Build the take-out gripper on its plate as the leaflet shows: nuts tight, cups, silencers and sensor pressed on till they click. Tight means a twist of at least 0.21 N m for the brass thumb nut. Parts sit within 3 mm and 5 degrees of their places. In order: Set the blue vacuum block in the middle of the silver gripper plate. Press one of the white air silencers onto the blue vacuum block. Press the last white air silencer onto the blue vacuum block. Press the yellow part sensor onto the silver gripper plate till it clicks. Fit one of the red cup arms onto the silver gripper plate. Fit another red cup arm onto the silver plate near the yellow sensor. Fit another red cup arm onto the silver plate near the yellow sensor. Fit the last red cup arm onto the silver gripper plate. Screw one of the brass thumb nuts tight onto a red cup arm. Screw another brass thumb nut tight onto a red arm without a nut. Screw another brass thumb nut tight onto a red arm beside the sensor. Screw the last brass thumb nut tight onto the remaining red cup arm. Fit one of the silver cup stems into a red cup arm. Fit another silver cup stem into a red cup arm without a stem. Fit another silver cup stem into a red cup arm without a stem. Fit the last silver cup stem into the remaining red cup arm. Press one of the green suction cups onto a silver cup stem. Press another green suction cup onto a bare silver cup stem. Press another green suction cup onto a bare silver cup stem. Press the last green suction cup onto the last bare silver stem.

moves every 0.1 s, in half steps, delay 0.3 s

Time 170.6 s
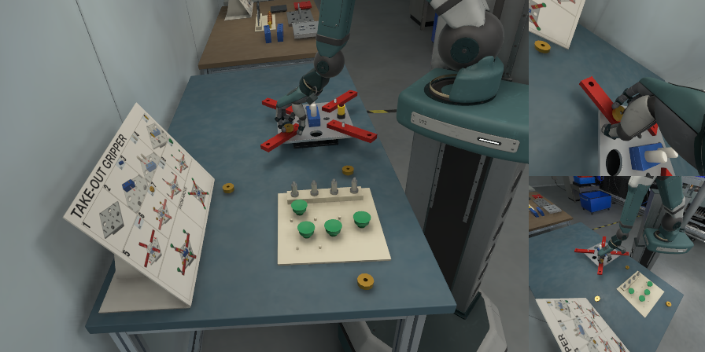C537 R508638490500600500416500554022t515521624i519571626m506543574e554500466

R514500526i493502500
R516500529500506500500i492503500
hold
Ri491503500
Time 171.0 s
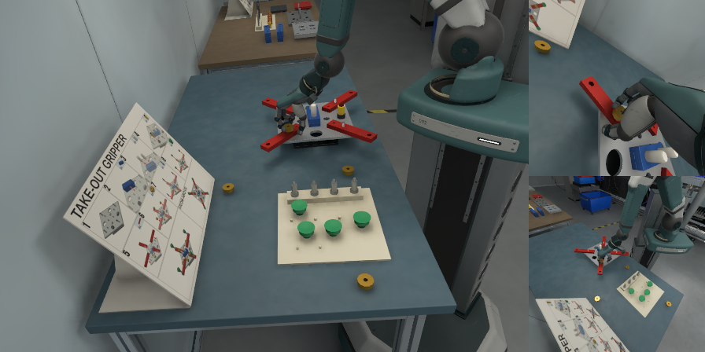C537 R508638490500600500416500554022t515520624i519572625m506543574e554500466

hold
R516500529i490504499
R506488521497506501500t500490500i490516499
R489464507495506502500i489518498
R463456490496498505500i487518497
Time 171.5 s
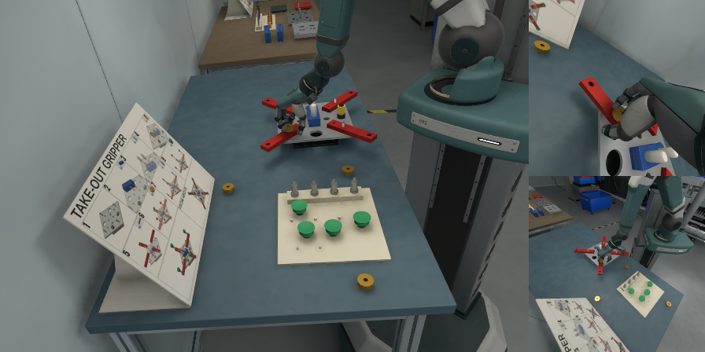C537 R508638490500600500416500554022t515520624i519572626m506543574e554500466

R440478460497486501500i497505499
R420504437501476498500i502496500
R413516428501472498500i503493501
R416518425502472501500
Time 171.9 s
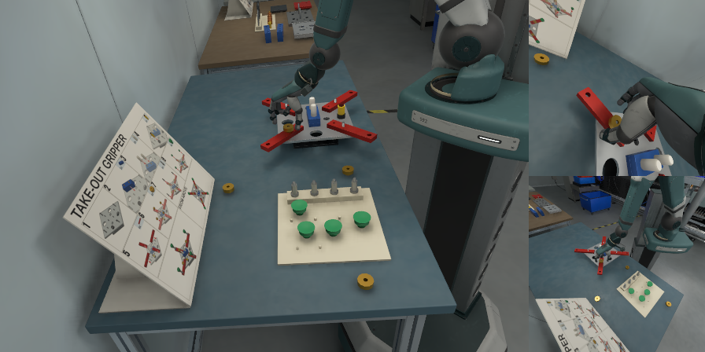C537 R503632488498600497415500553040t515511624i512590624m506543574e557497462

R417520421502474501500
R415520420502474501500
R414520422500476500500
R416520425500478500500
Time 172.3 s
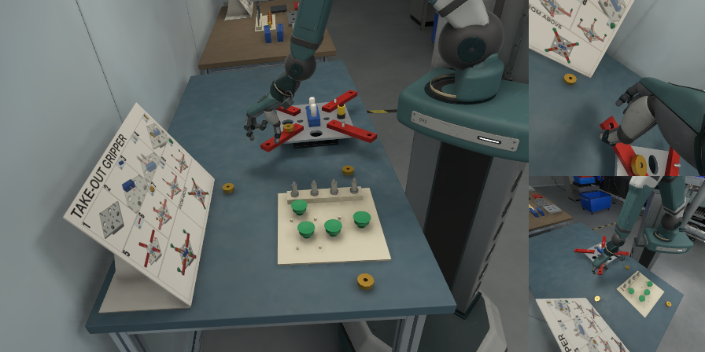C537 R486635473500600498406501535038t515510624i515584625m506543574e549501457

R416522425502478501500
R429534436501482503500
R457554458499490502500
R482552479499496502500
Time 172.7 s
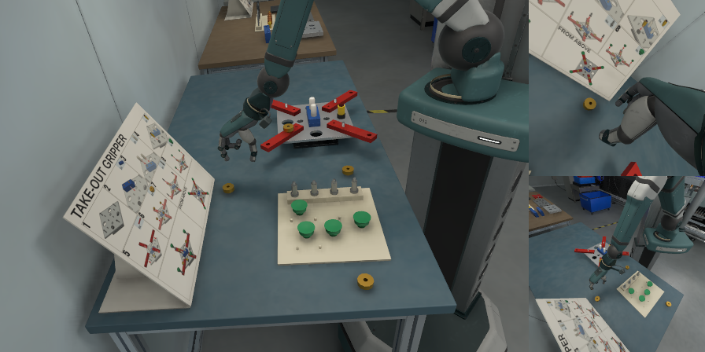C537 R468639458501600499402501519038t515510624i515583625m506543574e539507450

R494528492
hold
hold
hold
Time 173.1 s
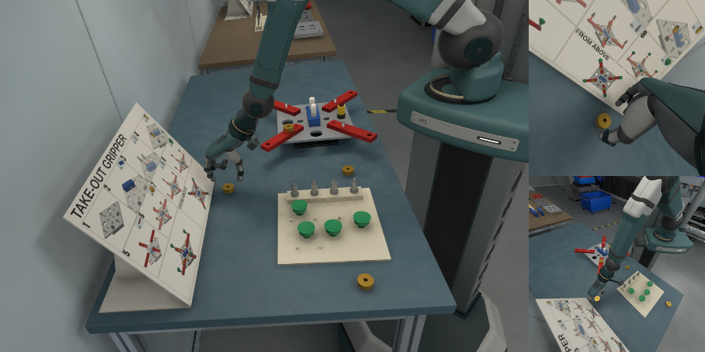C537 R460648451501600500401501512038t515510624i515583625m506543574e530517446

hold
R500518500t500504500i500495500
R500536500
R499540502i500495500
R499532502t500503500i500495500
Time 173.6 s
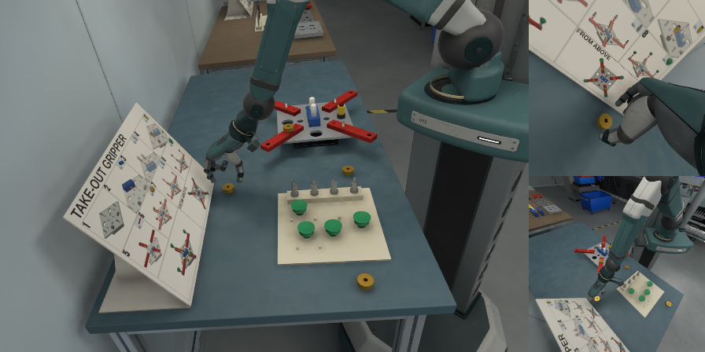C537 R460648451500600500401500512038t515510624i515583625m506543574e529517446

R500518500t500504500i500495500
Rt500504500i500495500
Rt500504500i500495500
Rt500504500i500495500
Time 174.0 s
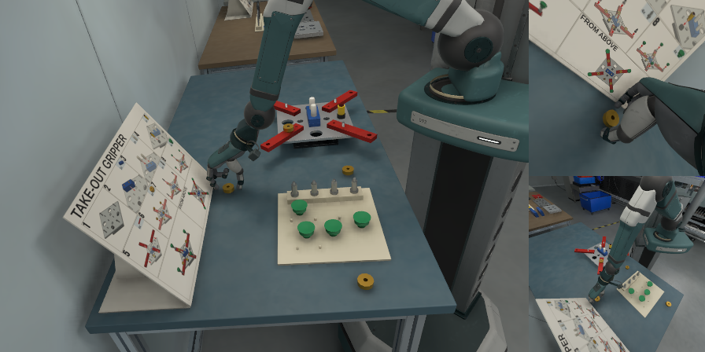C537 R460656451500600500401500512031t515514624i515577625m506543574e526523447

Rt500504500i500495500
Rt500504500i500495500
Rt500504500i500495500
Rt500504500i500495500
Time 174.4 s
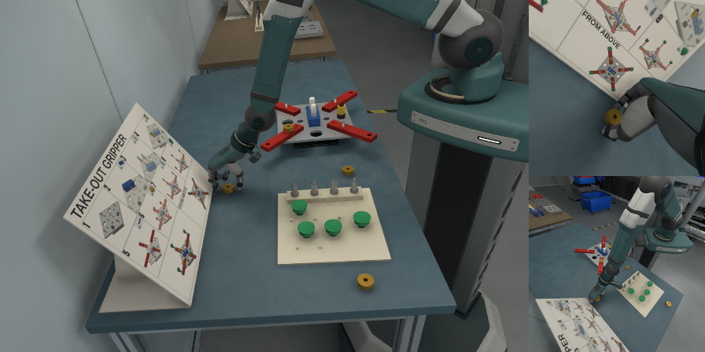C537 R460656451500600500401500512023t515519624i515571625m506543574e525524447

Rt500504500i500494500
Rt500501500i500498499
Rt500505499i501493498m500500499
Rt501510498i502489497m500500497
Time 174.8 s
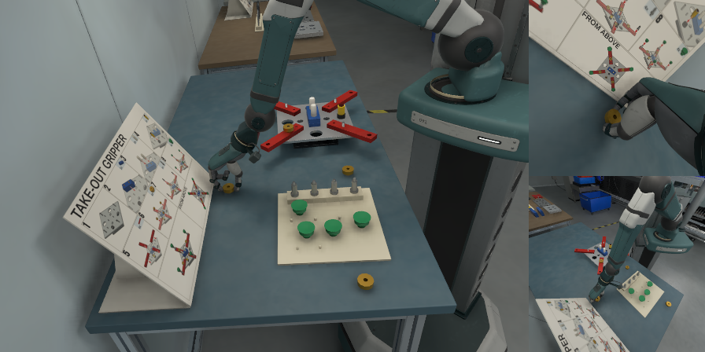C537 R460656451500600500401500512017t515523624i515567626m506543574e525524447

R502496501t501513497i502487496
R503468503t501513497m500500497
R505438510500502500500t501514497i502487497m500500497
R521430539500510500500m500500497
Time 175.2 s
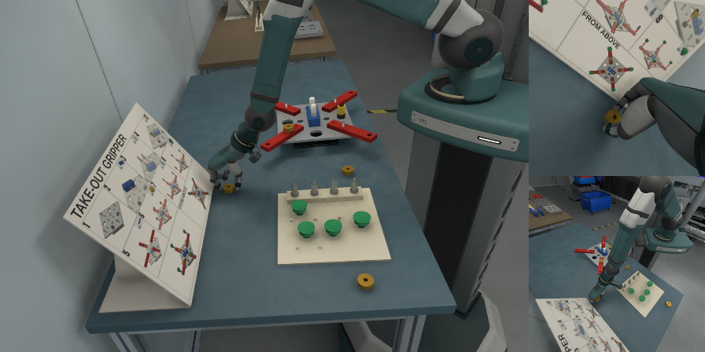C537 R460656451500600500401500512015t515524624i515564625m506544573e525524447

R537442570500516500500m500500497
R546454588500520500500
R551460593501522498500i501487496m500500497
R552462596501522498500
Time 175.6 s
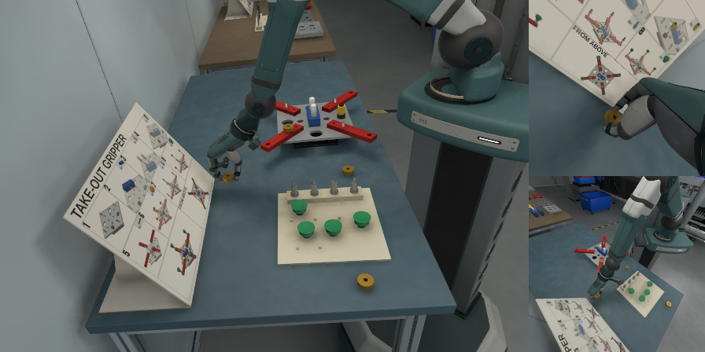C537 R462647454500600500401500515015t515524624i516564626m507544569e531516448

R551462598501524498500m500500497
R552466600500524500500
R552470600500524500500
R554476601501524498500t502514497m500501498
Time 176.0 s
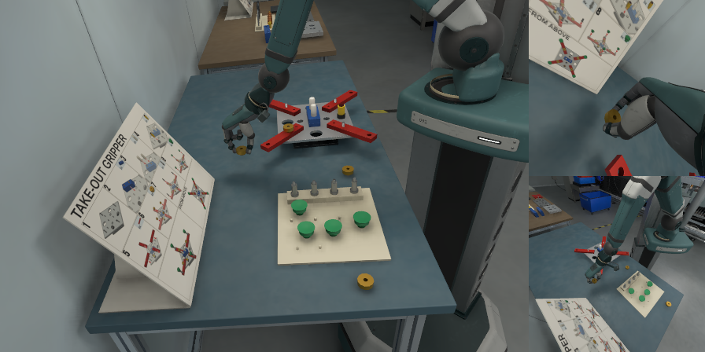C537 R472638473500600500405500530015t515524624i515564626m507544566e540507456

R556480603501524498500
R556486603500524500500
R558490604502526501500
R557492606502524501500
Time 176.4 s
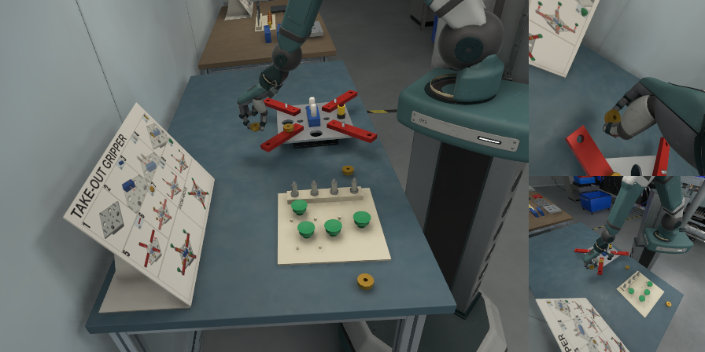C537 R482631492500600499411500546015t515524624i515564626m507544564e549502463

R557494606501524498500
R558496604501524498500
R555500599500522500500
R543518578502518501500
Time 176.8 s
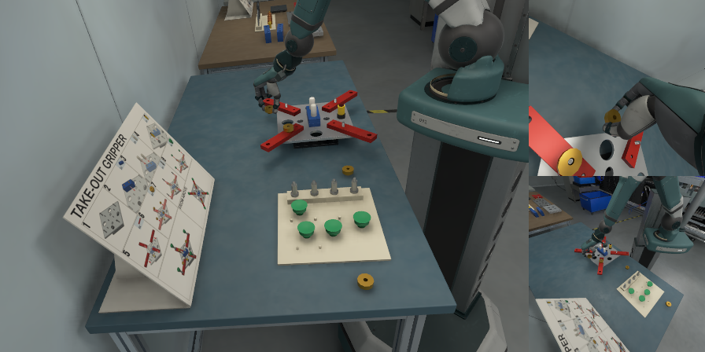C537 R493629513500600500421500561015t515524624i515564626m507545563e555501470

R529536550500510500500
R514530526
hold
R503500503502500501500
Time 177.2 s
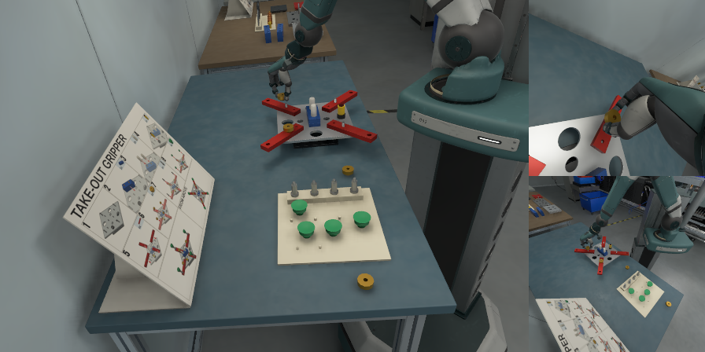C537 R503630532500600500431500573015t515524624i515564626m507545563e559504479

R502498501
hold
hold
hold
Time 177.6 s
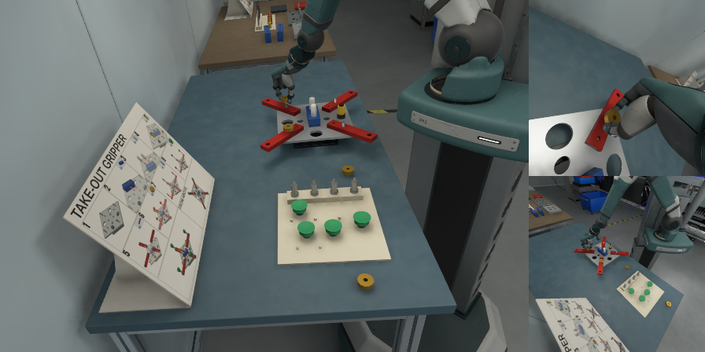C537 R505634535500600500433500574015t515524624i515564626m507545563e558506482

R502500501
R501504504500502500500
R501508504
R501510503
R502510501
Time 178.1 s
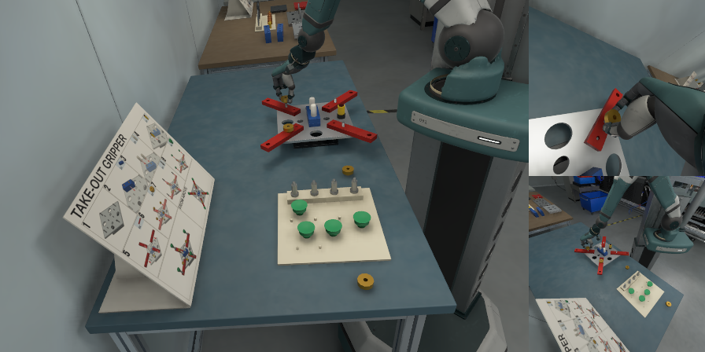C537 R505634535500600500433500574015t515524624i515564626m507545563e558506482

R500510500
R500512500
R500512500
R500508500
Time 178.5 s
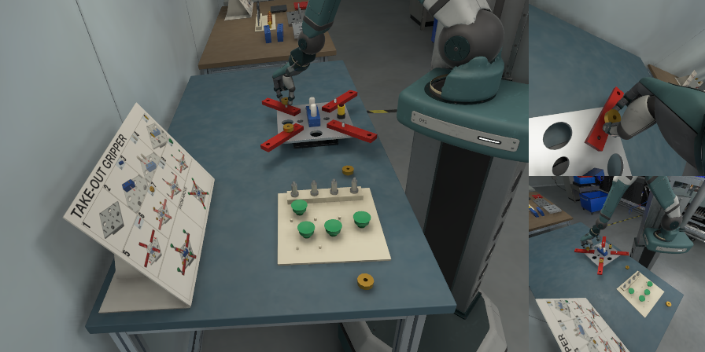C537 R505636536500600500433500575015t515524624i515564626m507545563e558508483

R500500500
hold
R500500500
hold
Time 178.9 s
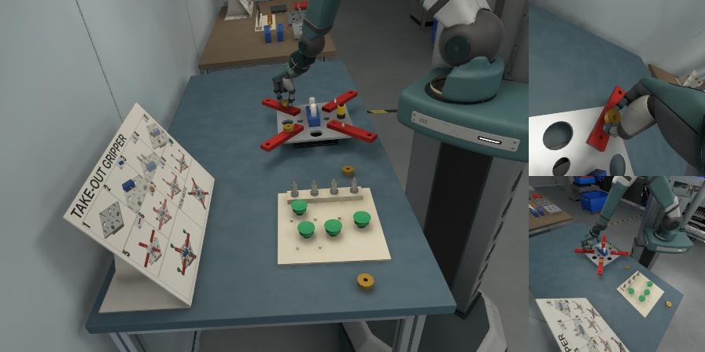C537 R505637536500600500433500575015t515524624i515564626m507545563e557509484

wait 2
Rt501512498i502489497
Rt500505499i501496499
Rt500499500i500501500
R506500500t500497500i500503500
R532502500500506500500t500495500i500504500
R551502507500510500500t500494500i500509500m500499504
R519502532t500498500i500507499m500498507
R468502550t500501500i500504499m500498508
R430502514498490499500i500500499m500500506
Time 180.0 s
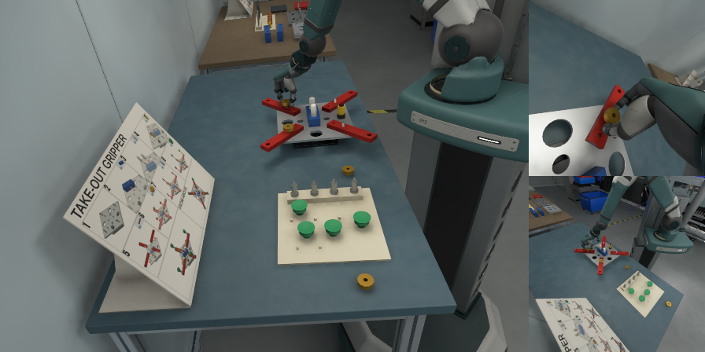C537 R507637536500600500434500576021t515521625i515569626m507545563e558508484

R427500460500482500500i500498500m500501505
R476496422502486501500t508505500
R531496426t515514501
R574500481500510500500
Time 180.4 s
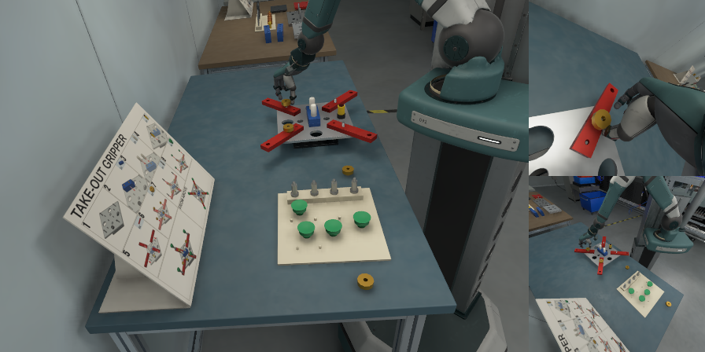C537 R504638542501600499435501576028t508516624i515575625m507543571e557511486

R576500538499518502500t501502500
R527502575498516499500t499499500i499495500
R472502575498506499500i499487499
R430500525500492500500t499499500
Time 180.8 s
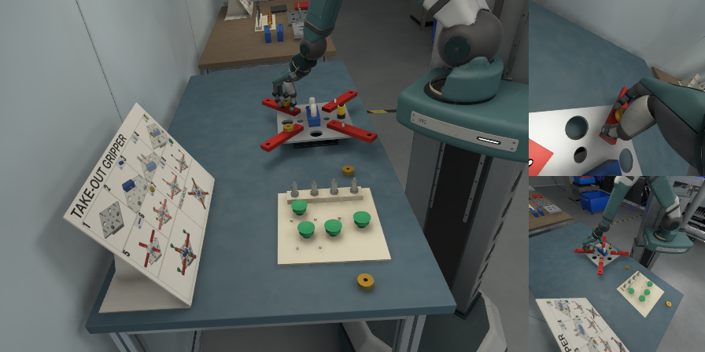C537 R507637530500600501432499573025t517521624i517578626m507544574e557507482

R428500463500484500500i499499500
R477498425502486501500t508505500
R531498426502496501500t515514501i500501500
R572500480500510500500t505508500
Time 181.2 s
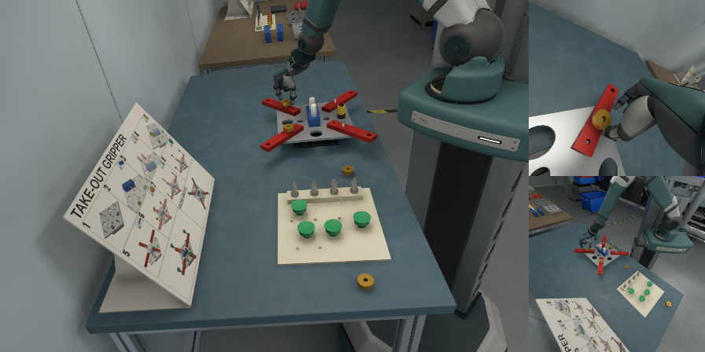C537 R504638541500600499435501576027t508515624i516572625m507544574e557511486

R575498540500518500500t501502500
R527502577498514499500t499499500
R474502576498506499500i498487499
R433500524500492500500t499499500i499495500
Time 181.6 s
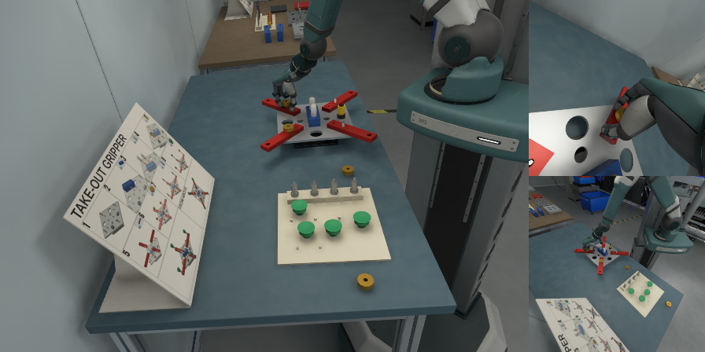C537 R507637530500600500432500573024t517521625i517577626m507544574e557507482

R428500463500484500500i500499500
R476498426502486501500i500501500
R531498428501496503500t514514501
R573500478500510500500
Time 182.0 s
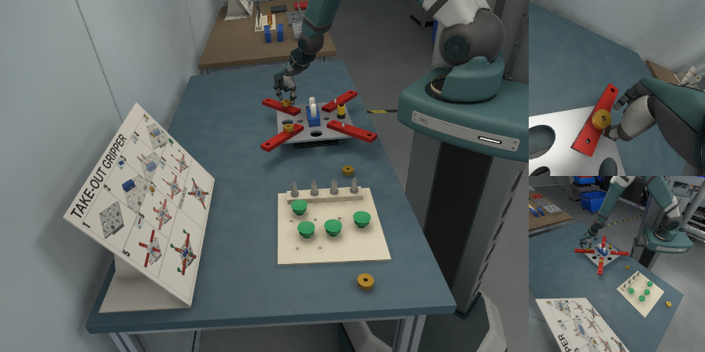C537 R504638541501600499435501576027t508516624i515572625m507544574e557511486

R576498538500518500500t501502500
R527502577498514499500t499499500i499495500
R474502578t498499500i498486499
R431500523500492500500i500495500
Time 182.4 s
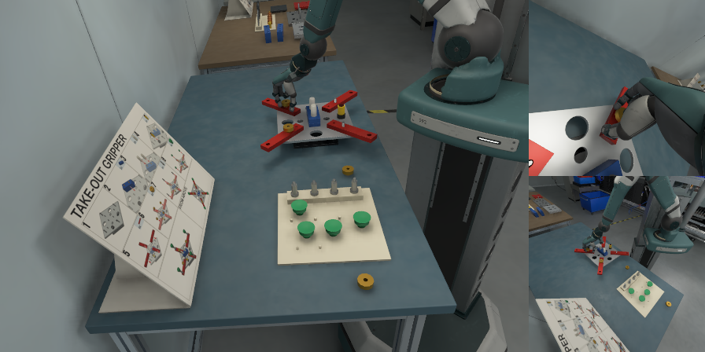C537 R507637530500600500432500573025t517521625i517578626m507544574e557507482

R426500462500484500500i499500500
R477498425502486501500t508504500
R533498429t516514501
R575500479500510500500
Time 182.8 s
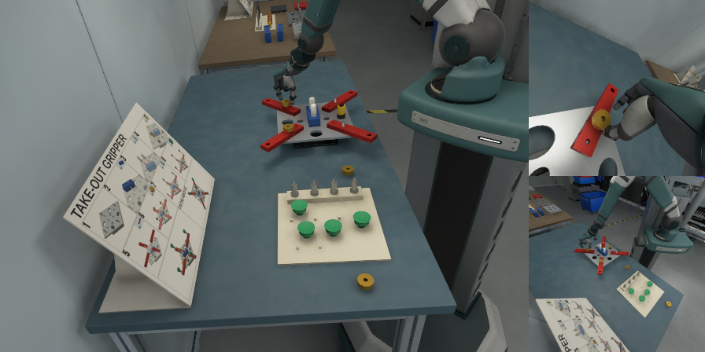C537 R504638542501600499435501576026t507516624i515572625m507544574e557511486

R576498538499518502500t501502500
R527502577498516499500i499495499
R474500578498506499500t498499500i499486499
R430500525500492500500t499499500i500495499
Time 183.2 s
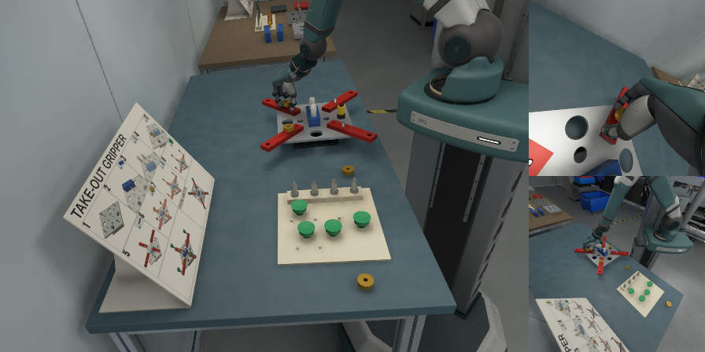C537 R507637530500600500432500573025t517521625i517578626m507544574e557507482

R426500462500482500500i499499500
R477498425502486501500i500501500
R531498426t516513501
R573502478500510500500
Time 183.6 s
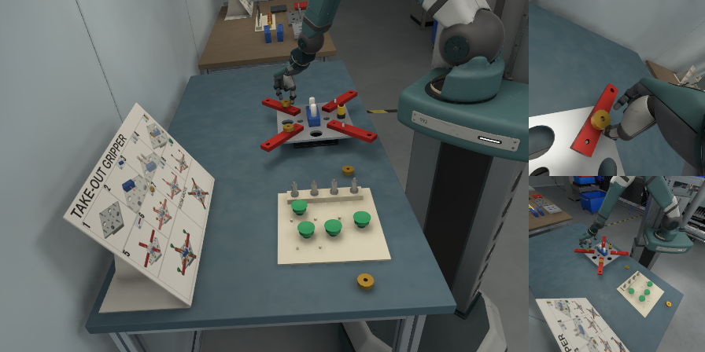C537 R504638542500600499435501576026t508517624i515572625m507544574e557511486

R576500538499518502500t501502500
R527502577498516499500
R474502578498506499500i498487499
R432500525500492500500
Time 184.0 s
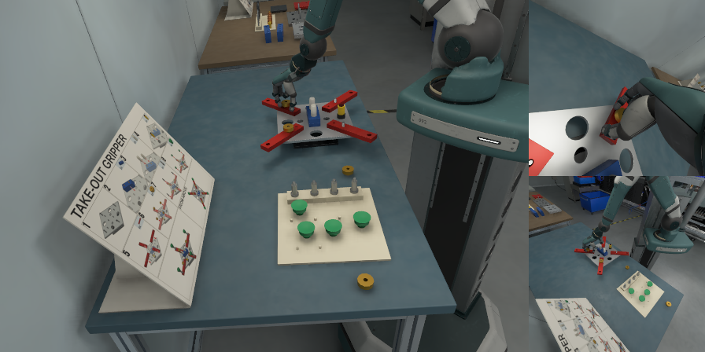C537 R507637530500600501432500573025t516521624i517577626m507544574e557507482

R428500463500484500500i499499500
R477498425502486501500i500501500
R531498426502496501500t515513500
R573500478500510500500
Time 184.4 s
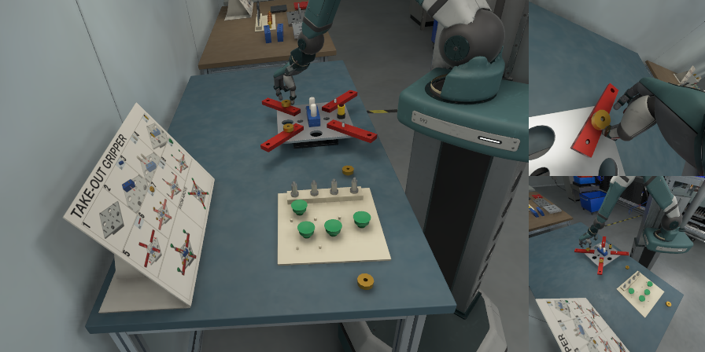C537 R504638542500600499435501576027t508516624i515572625m507544574e557511486

R576498538500518500500t501502500
R527502577498514499500t499499501i499496500
R474502578498506499500i498486499
R430500525500492500500t499499500i499495500
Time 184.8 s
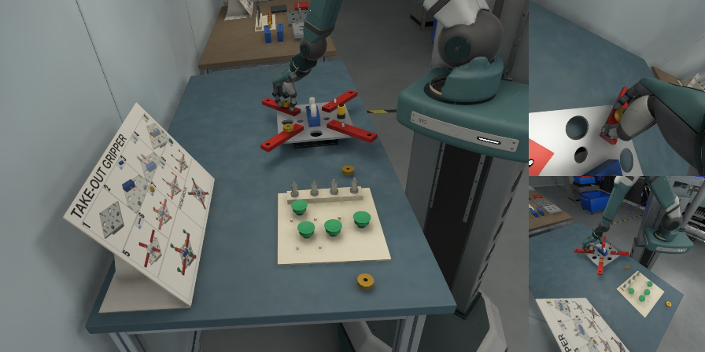C537 R507637530500600500432500573024t516521624i517578626m507544574e557507482

R428500463500484500500i499499500
R477498425502486501500t508505500
R531496426501496503500t515514501
R573500478500510500500
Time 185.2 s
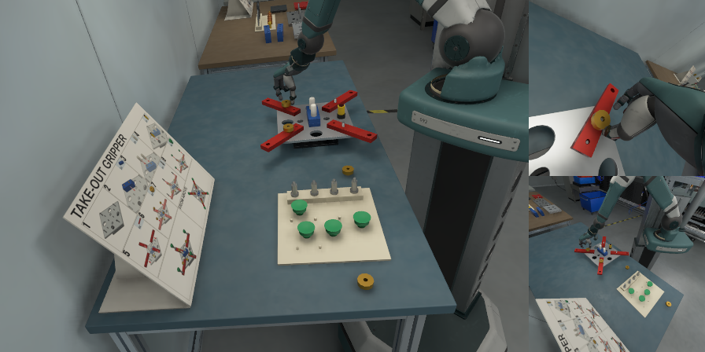C537 R504638542501600499435501576027t507516624i515572625m507544574e556511486

R576500538500518500500t501502500
R529502577498516499500t499499500i499496499
R475502578498506499500i499487499
R430500525500492500500i500495499
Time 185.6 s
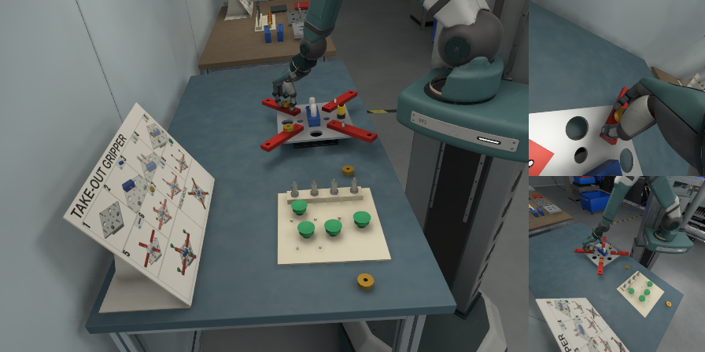C537 R507637530500600500432500573024t516521625i517577626m507544574e557507482

R426500462500482500500i499499500
R477498425502486501500
R531498426t516514501i500501500
R573500478500510500500
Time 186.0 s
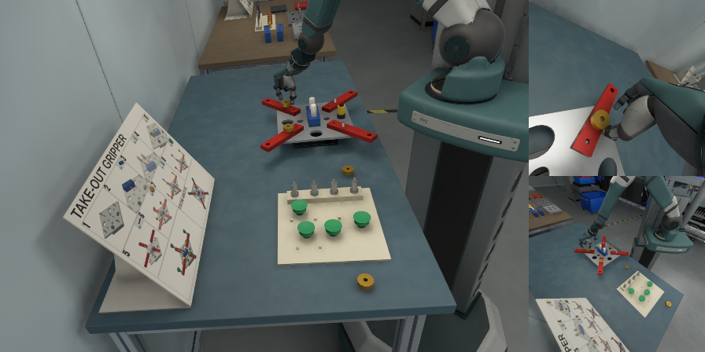C537 R504638542500600499435501576027t508516624i516572625m507544574e557511486

R576498538499518502500t501502500
R527502577498516499500
R475502578498506499500t498499500i498487499
R432500525500492500500
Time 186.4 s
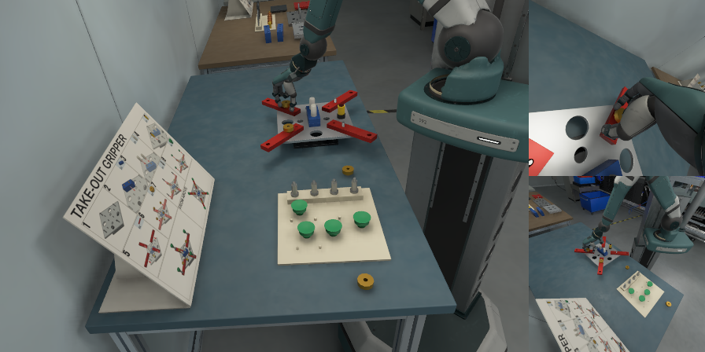C537 R507637530500600501432500573024t517521624i517577626m507544574e557507482

R426500462500484500500t499499500i499499500
R475498424502486501500t508504500i500501500
R528498425t516513501
R549500468500504500500t508508500
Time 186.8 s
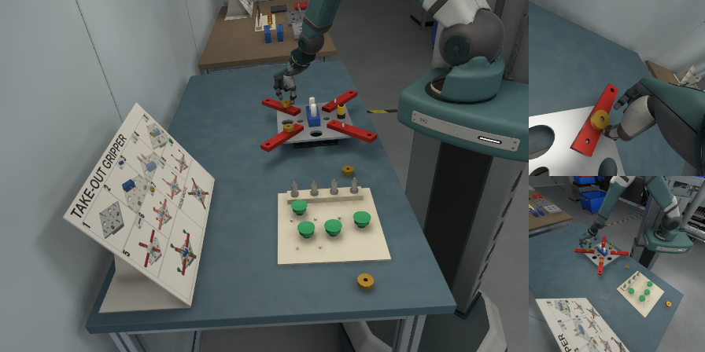C537 R504638542500600499435501576026t508517624i515572625m507544574e557511486

R538498517498510499500t502502500
R518500527498508499500t500499500
R514502520
R516500516i495503501
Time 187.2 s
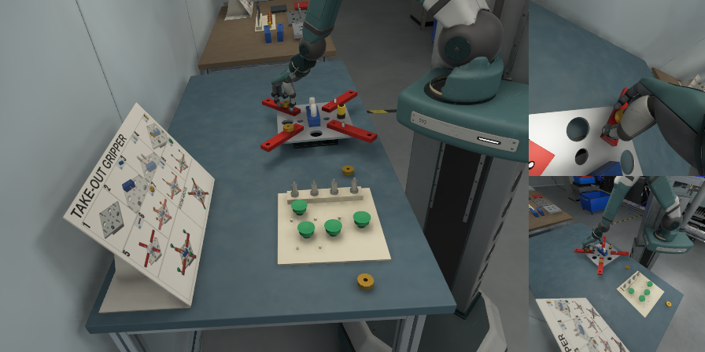C537 R506638529500600500431500572022t515521624i515573625m507544574e557507481

R516500516
R519502519500504500500i494503500
R533502532500510500500i493504500
R544502551500514500500
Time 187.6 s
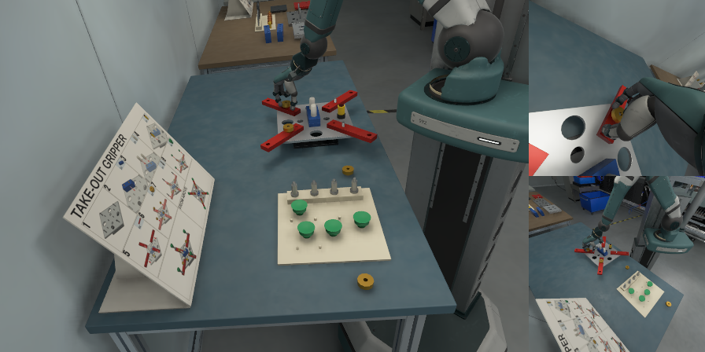C537 R506637531500600500432500574022t516520624i519571625m507544574e557507482

R526502566i493498499
R477500556500502500500i499496499
R436500508500492500500i501497499
R431500455500484500500i501498500
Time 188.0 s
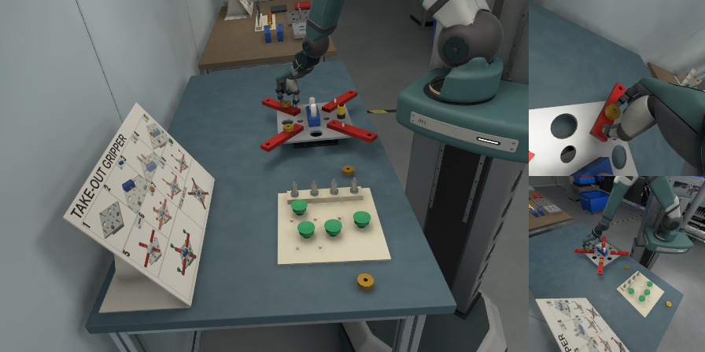C537 R510638536500600500436500577025t515520624i514578626m507544574e559508484

R477498425500486500500i501499500
R522498423t520507502
R544500471500504500500t511507500
R540500520499510502500t502502500
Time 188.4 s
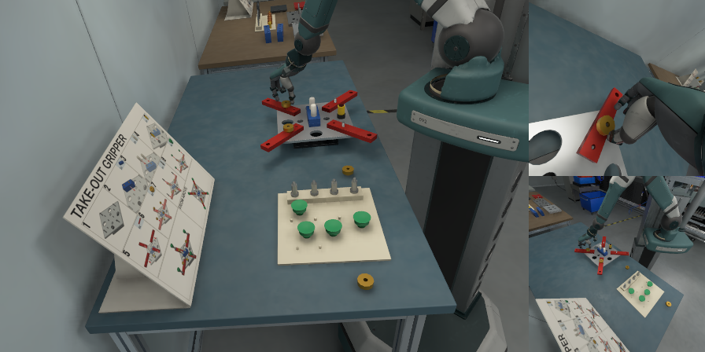C537 R502638539501600499432501574029t497514622i514574625m507544574e555511485

R521502530
Ri498499500
R515500511i498499500
R517500512500504500500t499500500i497499500
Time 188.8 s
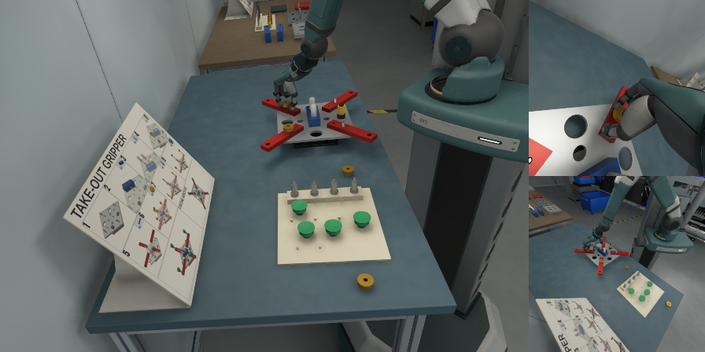C537 R506637530500600500432500573023t517521624i517574626m507544574e557507482

hold
hold
R519500513i495498499
R522502516i494497499
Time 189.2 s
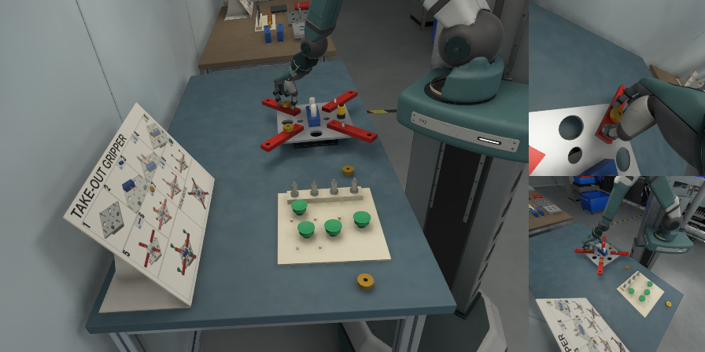C537 R506637532500600500433500574023t516521624i519575626m507544574e557507482

hold
R519502513498504499500i495493499
R510500501i497490499
Ri499491499
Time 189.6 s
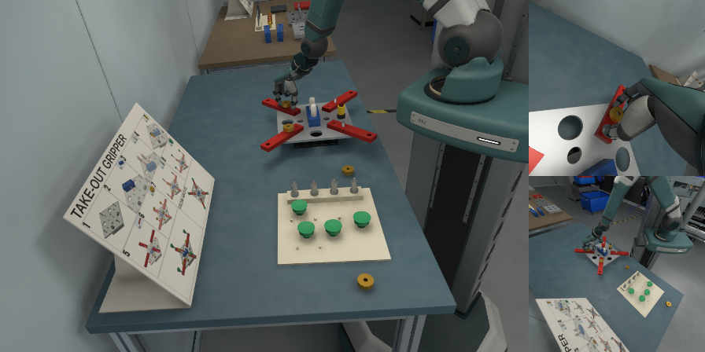C537 R507637532500600501433499574025t515521624i517578626m507544574e558507483

R503496497t500492500i499498499
R504476495t500490500i499501499
R502452494i499502499
R501438496i499501499
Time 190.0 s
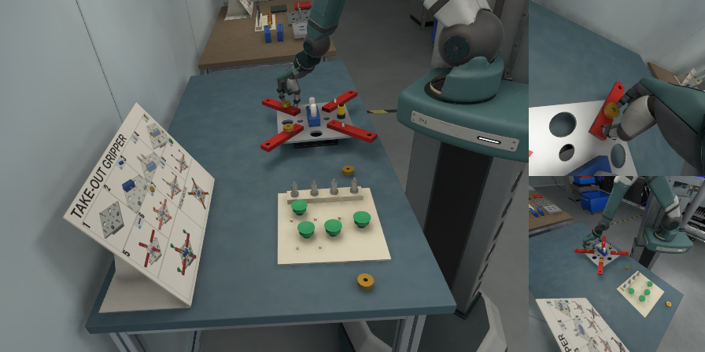C537 R509637534500600500434500575025t515521624i513578626m507544574e558507483

R503442499i501504500
R504464501
R502486501i502502501
hold
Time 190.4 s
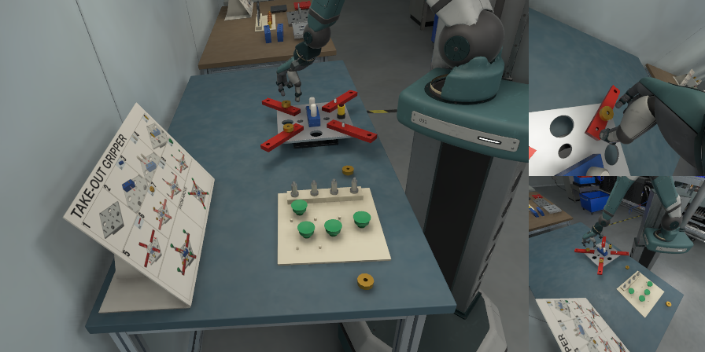C537 R509629533500600500434500575035t515511624i513580625m507544574e562502479

hold
hold
B494500503
B484500509
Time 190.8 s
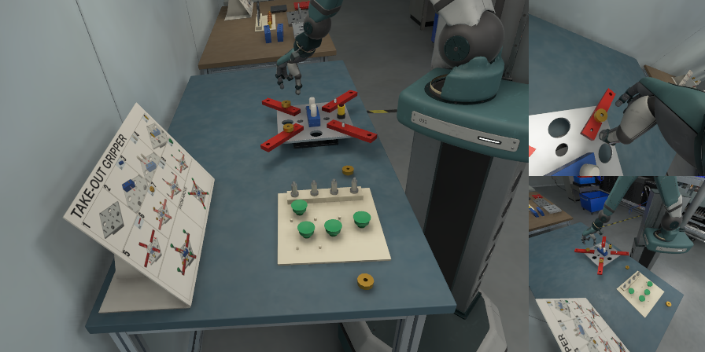C537 R510625533500600500434500575038t515511624i515583626m507544574e564500477

B473500515
B462499521
R500500500 B453499527
B444499531
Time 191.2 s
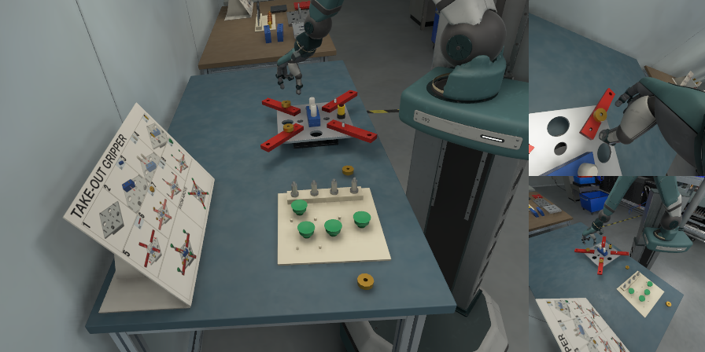C537 R511625534500600500433500574038t515511624i515583626m507544574e566500478

B438498534
R500500500 B433498539
B431497540
B430497540
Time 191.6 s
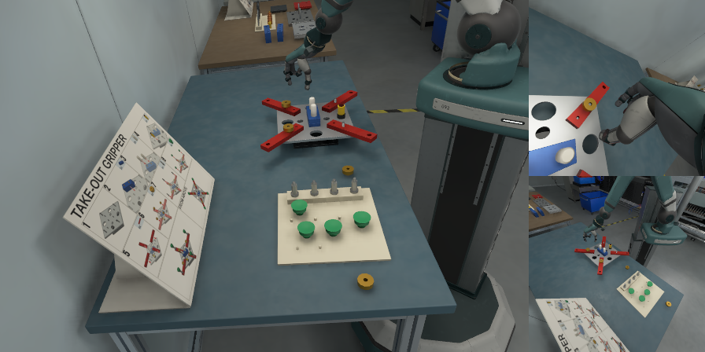C537 R518625541500600500427500569038t515511624i515583626m507544574e577500488

B432498539
B435498536
B441498534
B448498530
